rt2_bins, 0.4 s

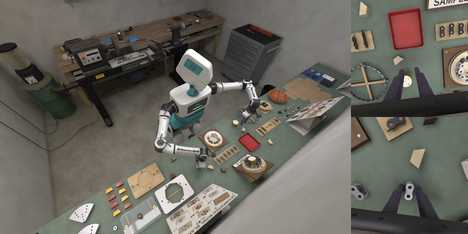R 490 -208 874, 1 0 -100, 81 -58 0, 39. L 423 314 1007, -1 -1 -100, 1 -100 1, 32. Base. Camera 757 -598 2095, -52 32 -79, 54 84 -1

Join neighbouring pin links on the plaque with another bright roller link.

0 128 128 128 128 128 128 186 128 128 128 128 128 128 191 128 128 128
